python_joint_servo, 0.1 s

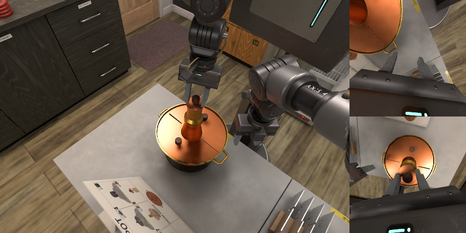R joints 106 6 -108 125 -67 -6 -3, 408 -43 317, 15 9 -98, 50 -87 0, 39. L joints 90 13 -116 132 -70 -16 -105, 336 127 211, 0 0 -100, -75 66 0, 54. Torso joints 864. Base. Camera 732 226 809, -39 -44 -81, -75 66 1
right.servo_j([1.853, 0.107, -1.891, 2.186, -1.169, -0.108, -0.048])
right.gripper.move(0.039)
left.servo_j([1.576, 0.224, -2.020, 2.302, -1.221, -0.288, -1.841])
left.gripper.move(0.054)
torso.move(0.864)
base.move(0.000, 0.000, 0.000)

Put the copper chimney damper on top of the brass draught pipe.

right.servo_j([1.853, 0.108, -1.891, 2.187, -1.169, -0.109, -0.048])
right.gripper.move(0.054)
left.servo_j([1.577, 0.224, -2.020, 2.302, -1.222, -0.288, -1.840])
